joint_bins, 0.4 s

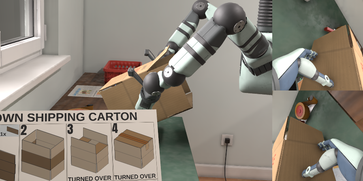R joints 126 15 15 105 -34 -14 82, 490 23 939, -10 99 -3, 33 1 -94, 81, tips 13 -10 103, 17 89 104, 4 89 105, -11 90 102. L joints 149 52 -20 102 -29 -44 60, 454 307 938, 13 -99 -3, -32 -7 94, 81, tips 14 11 103, 18 -89 104, 4 -90 105, -10 -90 103. Torso joints 672. Base. Camera 172 1653 1274, 22 -95 -22, -97 -23 4

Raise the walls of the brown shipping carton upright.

133 135 133 116 136 84 176 220 128 129 128 128 128 128 128 128 128 128 128 128 112 121 160 106 144 87 176 232 127 128 128 128 128 128 128 129 128 128 128 128 128 128 128 128
